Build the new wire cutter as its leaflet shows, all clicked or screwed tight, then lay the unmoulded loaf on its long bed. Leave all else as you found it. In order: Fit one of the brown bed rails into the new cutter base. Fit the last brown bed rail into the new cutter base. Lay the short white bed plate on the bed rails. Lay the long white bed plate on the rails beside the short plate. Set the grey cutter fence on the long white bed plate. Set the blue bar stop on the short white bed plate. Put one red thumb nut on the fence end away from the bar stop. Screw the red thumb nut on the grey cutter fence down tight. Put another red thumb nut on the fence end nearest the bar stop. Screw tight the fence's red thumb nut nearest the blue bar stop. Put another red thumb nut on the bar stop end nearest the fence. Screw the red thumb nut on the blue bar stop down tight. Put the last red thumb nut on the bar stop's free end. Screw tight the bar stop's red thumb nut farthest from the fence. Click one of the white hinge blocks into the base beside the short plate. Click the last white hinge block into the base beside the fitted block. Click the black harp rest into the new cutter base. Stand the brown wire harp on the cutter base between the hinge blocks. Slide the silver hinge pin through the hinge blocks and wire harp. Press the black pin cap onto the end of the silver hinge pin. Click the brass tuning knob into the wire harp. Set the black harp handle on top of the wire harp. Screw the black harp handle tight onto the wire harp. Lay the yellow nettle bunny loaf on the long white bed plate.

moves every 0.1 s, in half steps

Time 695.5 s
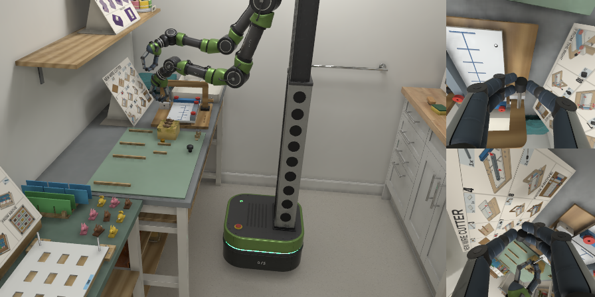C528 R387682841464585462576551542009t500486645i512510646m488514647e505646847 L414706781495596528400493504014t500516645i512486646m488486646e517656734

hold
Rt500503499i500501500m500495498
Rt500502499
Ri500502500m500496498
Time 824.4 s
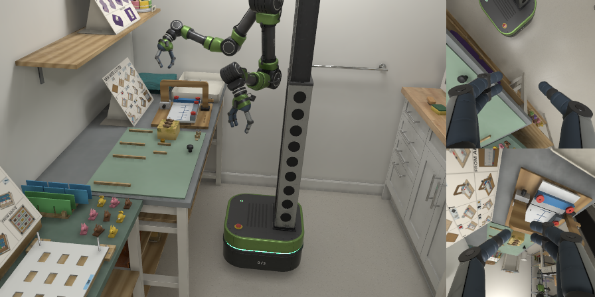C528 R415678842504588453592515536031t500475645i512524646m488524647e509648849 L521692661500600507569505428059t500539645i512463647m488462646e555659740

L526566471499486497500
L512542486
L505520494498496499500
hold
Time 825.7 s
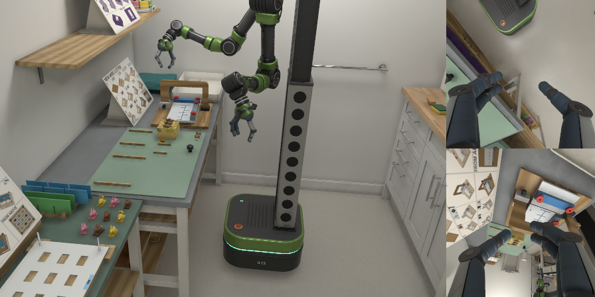C528 R415678842504588453592515536031t500475645i512524646m488524647e509648849 L523699659501600506572504431059t500539645i512463647m488462646e554659740

L503500499 B499506500
B497513500
B496520500
L504504493 B494528500
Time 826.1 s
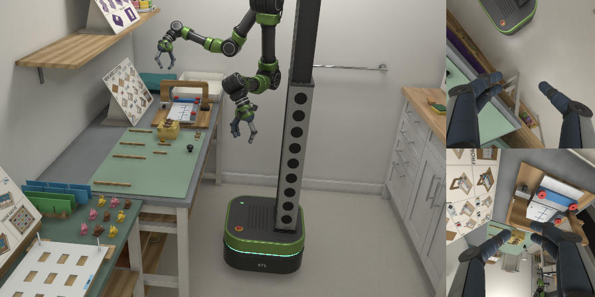C528 R415678836504588452592515536031t500475645i512524646m488524647e510648844 L523699653501600506572503431059t500539645i512463647m488462646e554659735

B493534501
B492540501
B491545501
B490550500
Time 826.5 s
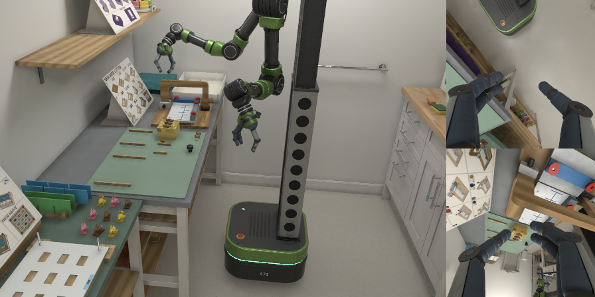C528 R417678816504588453592515536031t500475645i512524646m488524647e512648826 L526699634501600506572504431059t500539645i512463647m488462646e556659718

B489554500
B489558500
B488562501
B487565501
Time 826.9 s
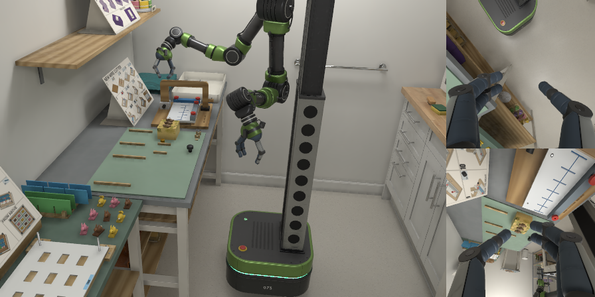C528 R420678790505588453592515536031t500475645i512524646m488524647e514648800 L529699607501600506572503431059t500539645i512463647m488462646e559659692

B486566501
B486567501
B486568501
B487568500
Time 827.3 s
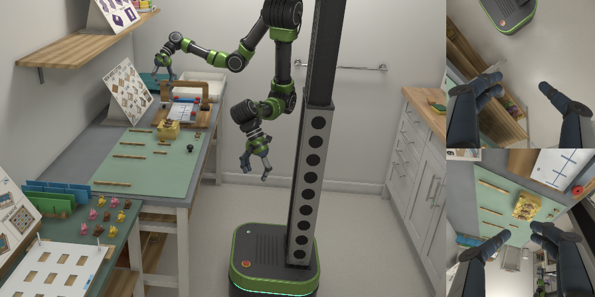C528 R423678759505588453592515536031t500475645i512524646m488524647e517648770 L532700576501600506573504431059t500539645i512463647m488462646e562659662

B487567500
B487565501
B487563501
B488560501
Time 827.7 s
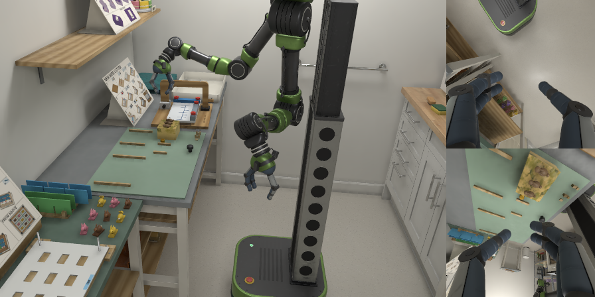C528 R426678729505588453592515537031t500475645i512524646m488524647e520648741 L535700547501600506573504431059t500539645i512463647m488462646e565659633

B489556501
B490552501
B491547500
B492541500
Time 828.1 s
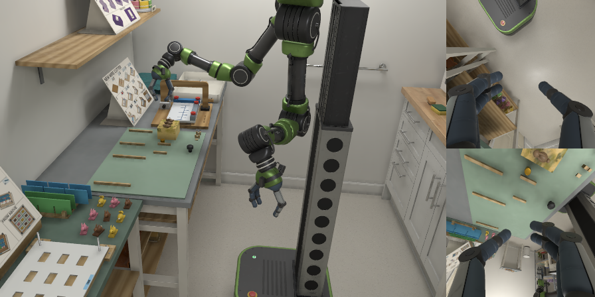C528 R428678706505588453592515537031t500475645i512524646m488524647e523648717 L538700525501600506573504432059t500539645i512463647m488462646e568659609

B493535500
B494529500
B495523500
B497516501
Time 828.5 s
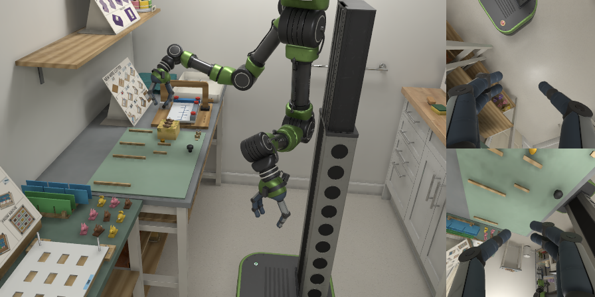C528 R430678694505588453592515537031t500475645i512524646m488524647e524648704 L540700512501600506573504432059t500539645i512463647m488462646e569659596

B498509500
hold
hold
hold
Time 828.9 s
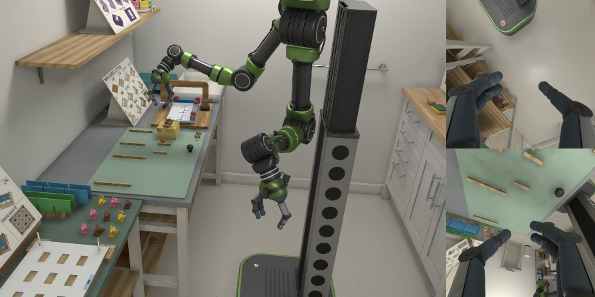C528 R430678694505588453592515537031t500475645i512524646m488524647e524648701 L540700512501600506573504432059t500539645i512463647m488462646e570659593

hold
hold
hold
R501520507507504499500
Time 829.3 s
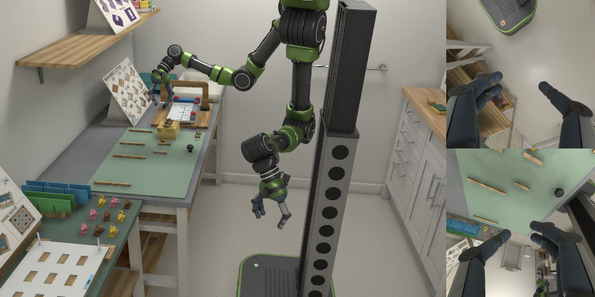C528 R430678694505588453592515537031t500475645i512524646m488524647e525648701 L540700512501600506573504432059t500539645i512463647m488462646e570659593

R497546519514508498500
R495578531522514496500
R493596539527518496500
R494610546531522496500
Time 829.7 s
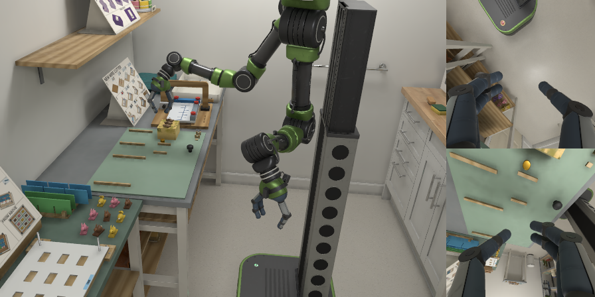C528 R429691699504593464595508531031t500475645i512524646m488524647e526648700 L540700512501600506573504432059t500539645i512463647m488462646e570659593

R493616548536522496500
R494618546536522496500
R492616546536522496500
R491606543533520497500
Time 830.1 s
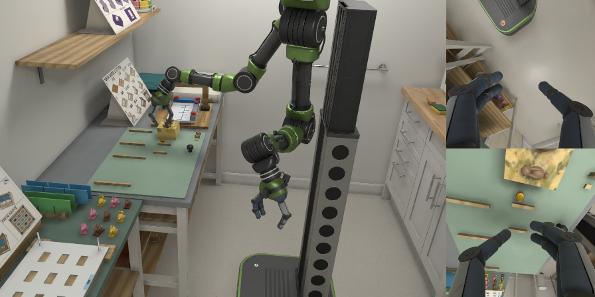C528 R427711707504598482598500519031t500475645i512524646m488524647e526649699 L540700512501600506573504432059t500539645i512463647m488462646e570659593

R493592539529518497500
R496570529522512498500
R499548520516508499500
R500526509
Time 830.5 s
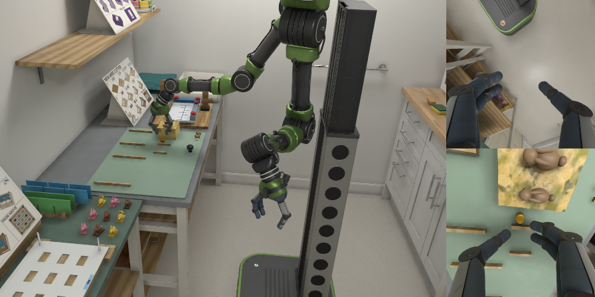C528 R426723713505600494599496512031t500475645i512524646m488524647e524648698 L540700512501600506573504432059t500539645i512463647m488462646e570659593

hold
R502502501502502501500
hold
hold
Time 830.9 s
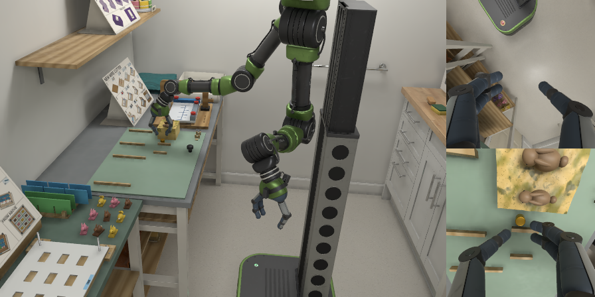C528 R426724713504600495599496511031t500475645i512524646m488524647e523648698 L540700512501600506573504432059t500539645i512463647m488462646e570659593

hold
R500518504
R501538507
R501548507
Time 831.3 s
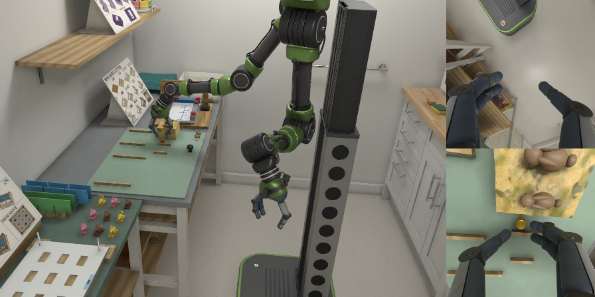C528 R426728714504600495599496511031t500475645i512524646m488524647e522647699 L540700512501600506573504432059t500539645i512463647m488462646e570659593

R502546505
R501536503
R502528501
R503516499
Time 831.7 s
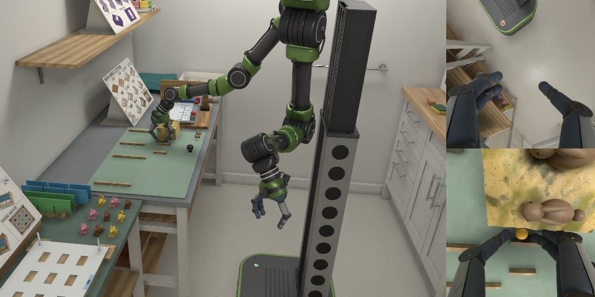C528 R426734714504600495599496511031t500475645i512524646m488524647e519645700 L540700512501600506573504432059t500539645i512463647m488462646e570659593

hold
hold
Rt500504500i500496500m500495500
Rt500505500
Ri500496500m500494500
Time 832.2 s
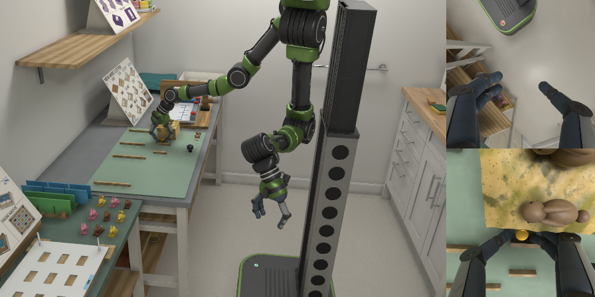C528 R426735714504600495599497511026t500478645i512521646m488521647e519644700 L540700512501600506573504432059t500539645i512463647m488462646e570659593

Rt500505500i500496500m500494500
Rt500505500i500496500m500494500
Rt500505500i500496500m500494500
Rt500505500i500496500m500494499
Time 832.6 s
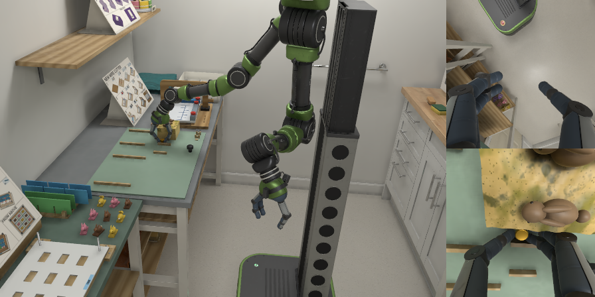C528 R426735714504600495599497511016t500483646i512517646m488515647e519644700 L540700512501600506573504432059t500539645i512463647m488462646e570659593

Rt500499500i500496500m500499499
Ri500495500
Rt500505498i500498499m500495498
Rt500510497i500497498m500492498
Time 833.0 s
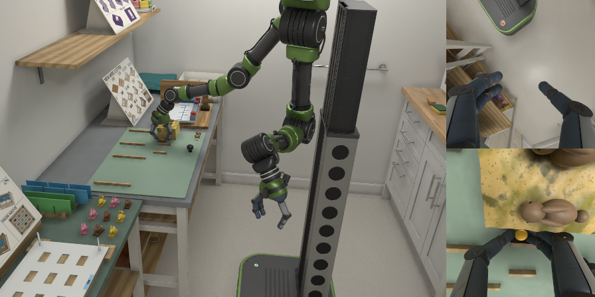C528 R426735714504600495599497511015t500482646i512514647m488514647e519645700 L540700512501600506573504432059t500539645i512463647m488462646e570659593

hold
Ri500496498
Ri500495498m500492497
hold
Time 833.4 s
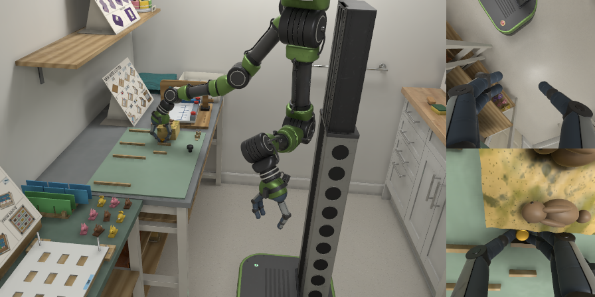C528 R426735714504600495599496511012t500485645i512515646m488514647e519644700 L540700512501600506573504432059t500539645i512463647m488462646e570659593

Rt500507498
hold
hold
hold
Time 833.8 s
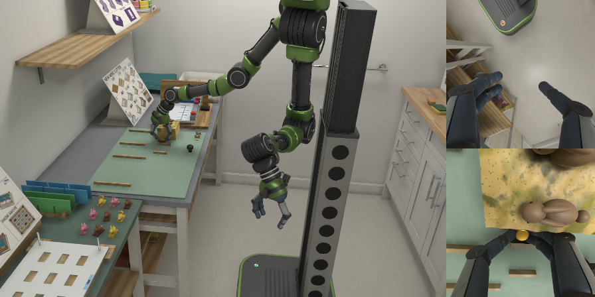C528 R426735714504600495599497511012t500485645i512515646m488514647e519644700 L540700512501600506573504432059t500539645i512463647m488462646e570659593

hold
R499500502
hold
hold
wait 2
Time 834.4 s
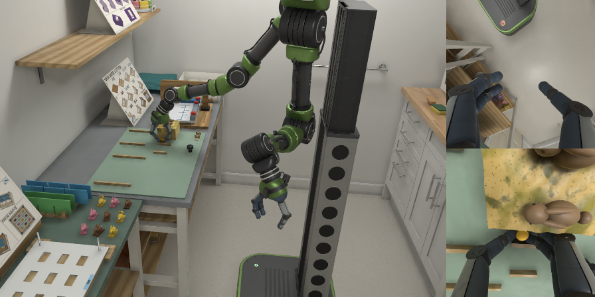C528 R425735714504600495599497511012t500485645i512515646m488514647e518644700 L540700512501600506573504432059t500539645i512463647m488462646e570659593

R502488501
R503476499
R504452500
R509432500
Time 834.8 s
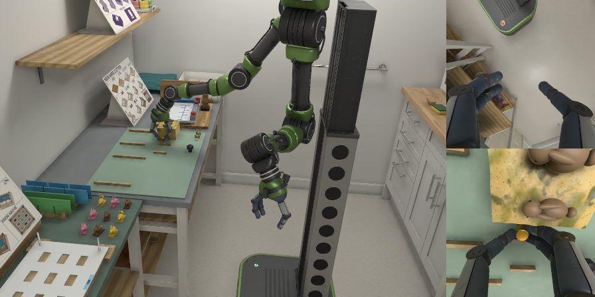C528 R425730714504600495599497511012t500485645i512515646m488514647e520645699 L540700512501600506573504432059t500539645i512463647m488462646e570659593

R520402501502498501500
R529378504506494501500
R541360508513488500500t500509496i500494498m500491496
R549352514521482499500t500510496i500493498m500490496
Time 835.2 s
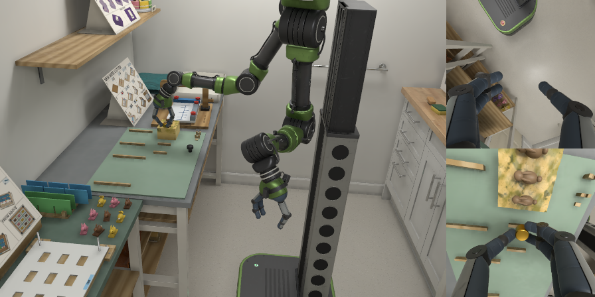C528 R430710715503600500599497515012t500485645i512515646m488514647e529651697 L540700512501600506573504432059t500539645i512463647m488462646e570659593

R556350522528474499500
R559352530536468501500
R561358538546458499500
R564366547553450498500
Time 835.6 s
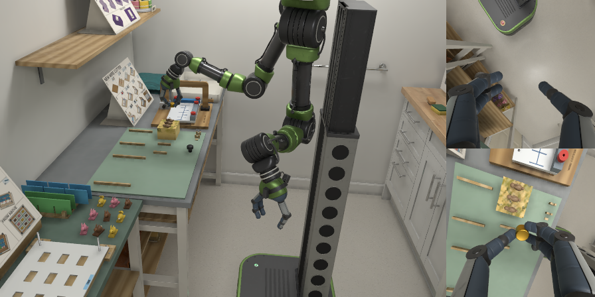C528 R440686721501597522594492533012t500485645i512515646m488514647e536654695 L540700512501600506573504432059t500539645i512463647m488462646e570659593

R564378554559444495500
R563390557560442493500
R560406558561440491500
R557420559562438489500
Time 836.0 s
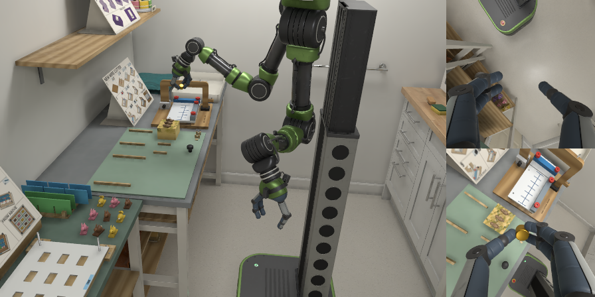C528 R450668731491584553578473556012t500485645i512515646m488514647e542656694 L540700512501600506573504432059t500539645i512463647m488462646e570659593

R555432560561438487500
R554440562562438485500
R551448562560438484500
R551454562559438481500
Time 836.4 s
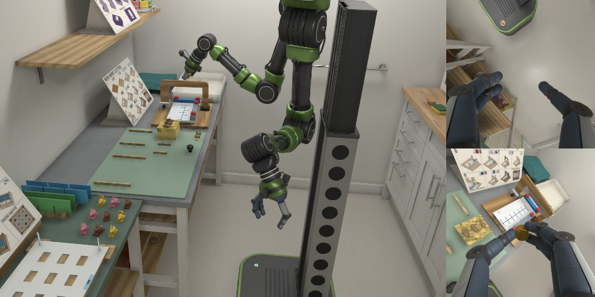C528 R458657742474563573552446566012t500485645i512515646m488514647e551658693 L540700512501600506573504432059t500539645i512463647m488462646e570659593

R549462562556438479500
R548466563557438478500
R546472564556438475500
R544474563554438474500
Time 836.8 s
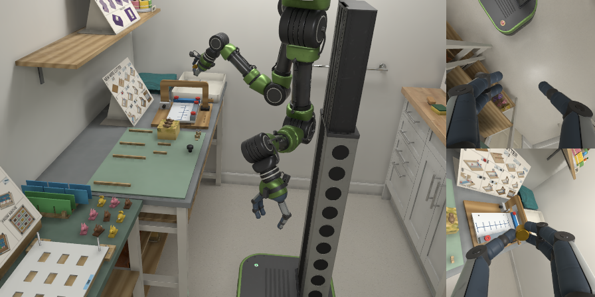C528 R466651753453544577520420557011t500485645i512515646m488514647e560660691 L540700512501600506573504432059t500539645i512463647m488462646e570659593

R541478564551438472500
R541482564550440469500
R539486563548440469500
R539490563546442468500
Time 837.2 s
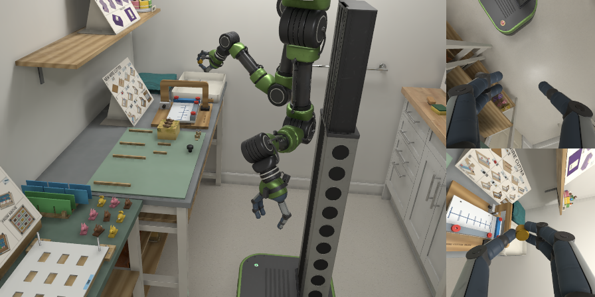C528 R472648763434533567488407534011t500485645i512515646m488514647e565660690 L540700512501600506573504432059t500539645i512463647m488462646e570659593

R538494562544442467500
R537496564543440464500
R537500564543440461500
R536502566542440459500
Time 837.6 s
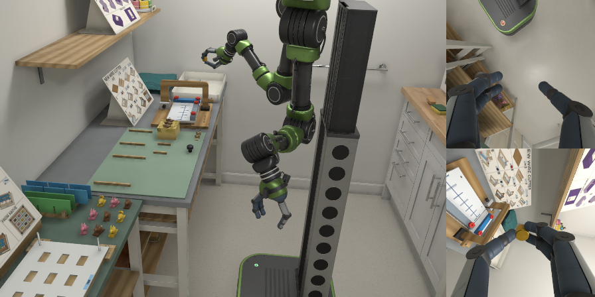C528 R477648774420534550461408501011t500485645i512515646m488514647e564660693 L540700512501600506573504432059t500539645i512463647m488462646e570659593

R533506567541440456500
R532510568540438453500
R529514569538438452500
R529516569535438450500
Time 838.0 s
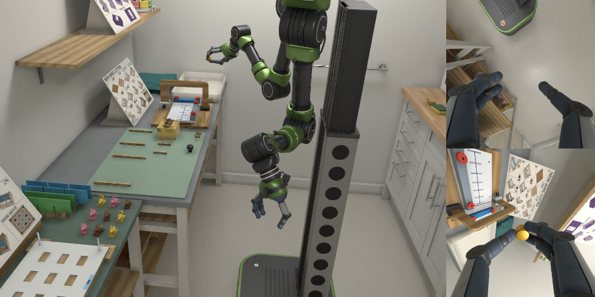C528 R482650785417547529445424465011t500485645i512515646m488514647e560659702 L540699512501600506573504432059t500539645i512463647m488462646e570659593

R527522570534438448500
R525526569532440447500
R523532568529440445500
R521538567527440444500
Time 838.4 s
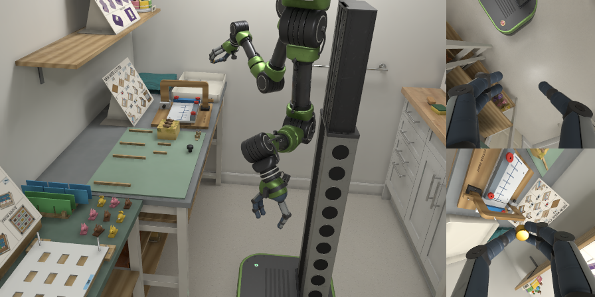C528 R486656796428568511444451433011t500485645i512515646m488514647e554655714 L540699512501600506573504432059t500539645i512463647m488462646e570659593

R517548567526440441500
R514556568524440440500
R510568568521442439500
R505582568518442439500
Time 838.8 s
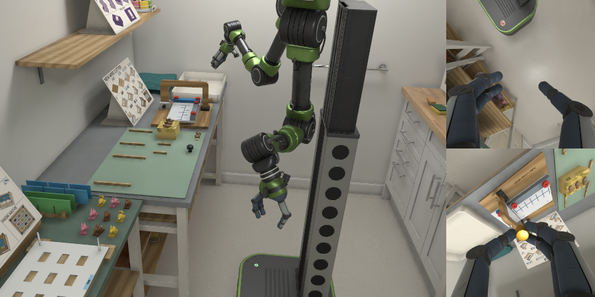C528 R489667808454589499459478411011t500486645i512515646m488514647e548650724 L540699512501600506573504432059t500539645i512463647m488462646e570659593

R498602564515444440500
R489622560513448444500i500492497
R480634551511456452500
R475638539509466462500
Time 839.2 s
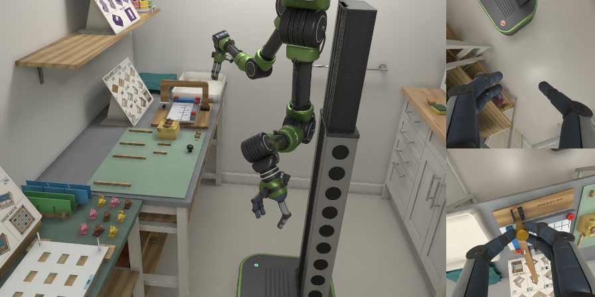C528 R488688819485599496482493402011t500485645i512514646m488514647e541644732 L540699512501600506573504432059t500539645i512463647m488462646e570659593

R475624523507478474500
R477604510503488486500
R481574502503494495500
R488550498
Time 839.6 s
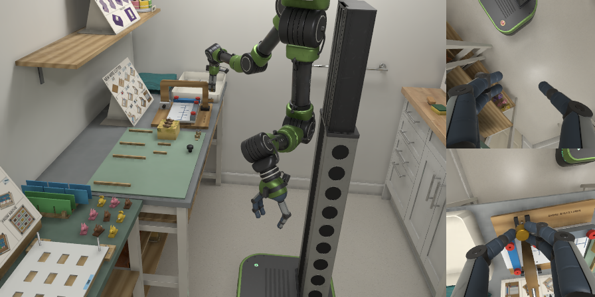C528 R484705821494600496490496401011t500485645i512514646m488514647e536640736 L540699512501600506573504432059t500539645i512463647m488462646e570659593

R495526497
R496510498
hold
hold
Rt500507497i500494498m500491497
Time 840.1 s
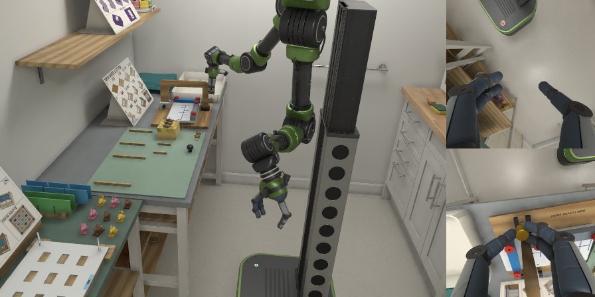C528 R483707821494600497490496401011t500485645i512514646m488514647e535639736 L540699512501600506573504432059t500539645i512463647m488462646e570659593

Rt500506498i500495498m500492498
hold
hold
hold
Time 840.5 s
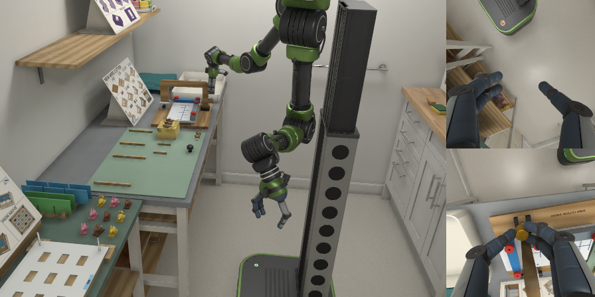C528 R483707821494600497490496401012t500485645i512514646m488513647e535639736 L540699512501600506573504432059t500539645i512463647m488462646e570659593

R502496496
hold
hold
hold
R503512495
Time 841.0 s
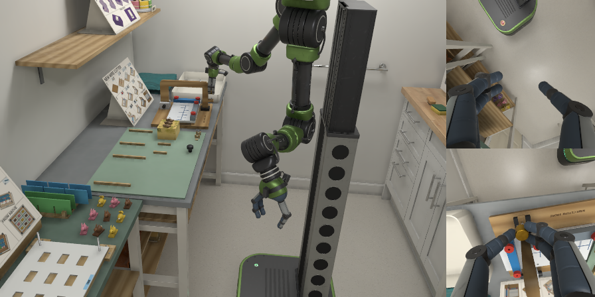C528 R483707821494600497490496401012t500485645i512514646m488513647e535639736 L540699512501600506573504432059t500539645i512463647m488462646e570659593

R504524493498502499500
R504526493
R503520495
R502516496499500502500
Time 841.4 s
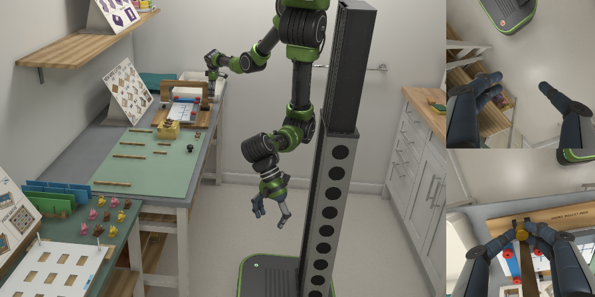C528 R483711820494600496489495401012t500485645i512514646m488513647e534639736 L540699512501600506573504432059t500539645i512463647m488462646e570659593

R502514496
R504514497
R504516497
hold
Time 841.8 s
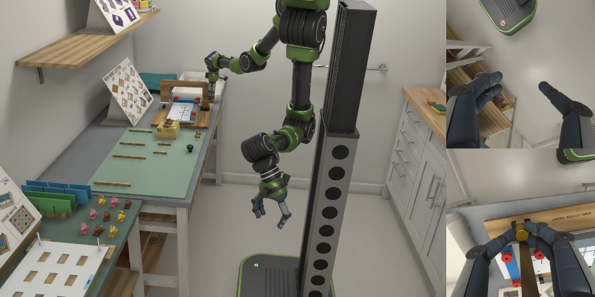C528 R483714820494600496489495401012t500485645i512514646m488513647e534638737 L540699512501600506573504432059t500539645i512463647m488462646e570659593

hold
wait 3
Rt500506498i500496499m500494497
Rt500502499i500498499m500497499
Rt500499500i500501500m500501500
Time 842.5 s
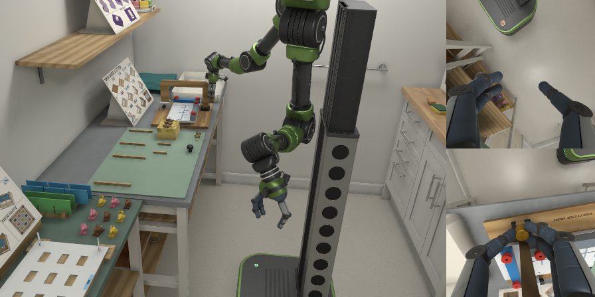C528 R483715820494600496489495401013t500484645i512515646m488514647e534638737 L540699512501600506573504432059t500539645i512463647m488462646e570659593

Rt500498500i500502500m500502500
Rt500497500i500503500m500503500
Rt500496500i500504500m500504500
Rt500493500i500508500m500510499
Ri500506500m500508499
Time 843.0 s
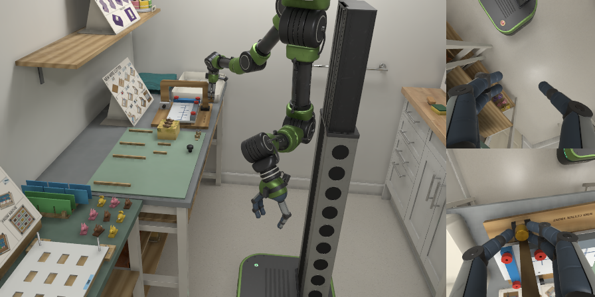C528 R483715820494600496489495401023t500479645i512519646m488519647e534638737 L540699512501600506573504432059t500539645i512463647m488462646e570659593

Rm500505500
Ri500501501
hold
R501490498
R502478496m500499500
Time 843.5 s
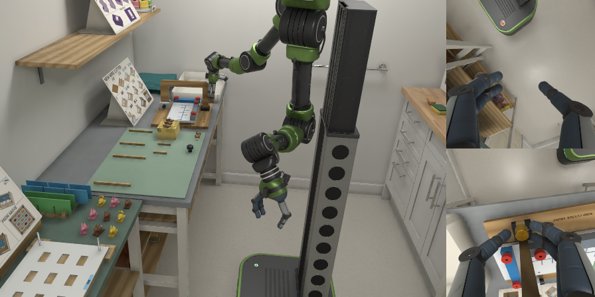C528 R483715820494600496489495401031t500475645i512523647m488524647e534638737 L540699512501600506573504432059t500539645i512463647m488462646e570659593

R502468488503500504500
R500462473507500508500
R501462462508500511500
R501464460510500512500
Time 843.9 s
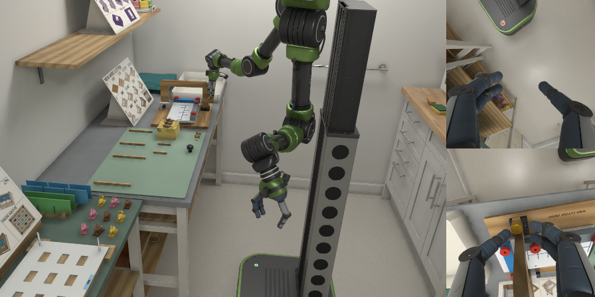C528 R483709817490600499489498401031t500475645i512523647m488523647e537643731 L540699512501600506573503432059t500539645i512463647m488462646e570659593

R500474469
R501486480
R502496492501500503500
hold
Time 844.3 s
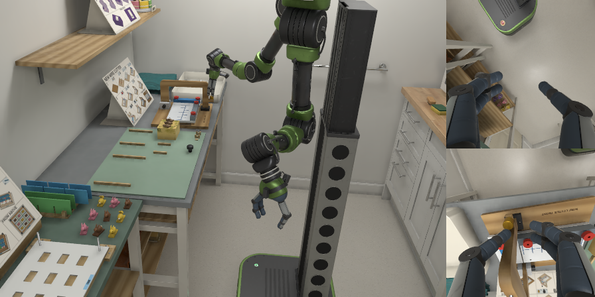C528 R483706814487599502489500401031t500475645i512523647m488523647e540647726 L540699512501600506573504432059t500539645i512463647m488462646e570659593

hold
hold
hold
R501504498
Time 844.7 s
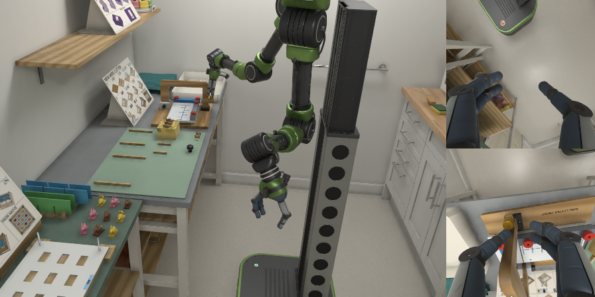C528 R483707814486599501489500401031t500475645i512523647m488523647e540647726 L540699512501600506573504432059t500539645i512463647m488462646e570659593

R501512498
R501518498
R501520498
R501520498
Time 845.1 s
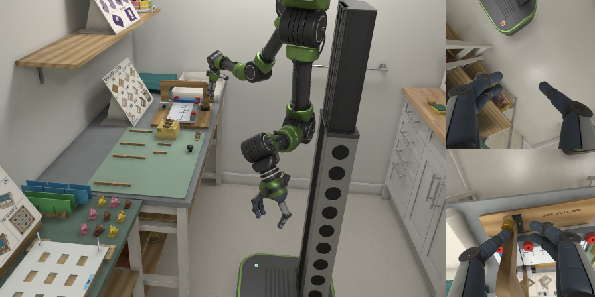C528 R483710814486599501489500401031t500475645i512523647m488523647e540647727 L540699512501600506573504432059t500539645i512463647m488462646e570659593

R501520498
R501522498
R502528496
R500534496
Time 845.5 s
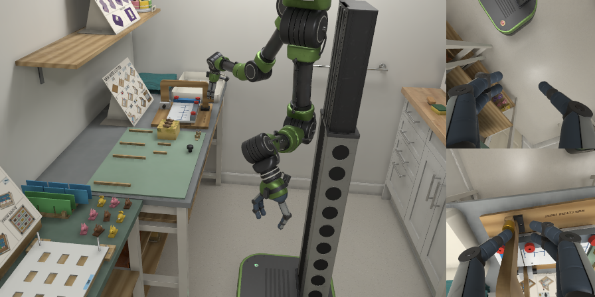C528 R483711814486599503489502401028t500478644i512523647m488523647e540646727 L540700511500600506573504432059t500539645i512463647m488462646e570659593

R501540494t500498502
R501540494
R501536494t500497503
R502526492t500495504
